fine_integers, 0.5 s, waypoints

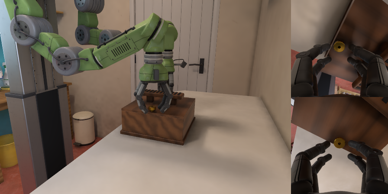R 545 -122 119, 0 0 -100, 86 51 0, 40, tips 18 -28 146, 18 28 146, -18 28 146, -18 -28 146. L 521 100 119, 0 0 -100, 43 -90 0, 40, tips 19 28 146, 18 -29 146, -18 -28 146, -18 28 146. Base. Camera 763 -740 333, -36 90 -26, 93 37 0
54527,-12223,11938,15543,27246,4,4016,1810,-2831,14622,1842,2785,14608,-1842,2806,14631,-1842,-2782,14634,52072,10026,11888,30619,6926,-44,4041,1854,2776,14647,1842,-2866,14622,-1842,-2777,14642,-1842,2822,14641,0,0,0

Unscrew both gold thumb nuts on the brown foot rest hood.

53122,-12381,11862,25329,18549,-48,4042,1798,-2871,14623,1842,2879,14593,-1842,2817,14626,-1842,-2801,14627,52126,11523,11866,30746,-6321,-49,4042,1853,2780,14682,1842,-2888,14615,-1842,-2703,14643,-1842,2829,14635,-11,2,1
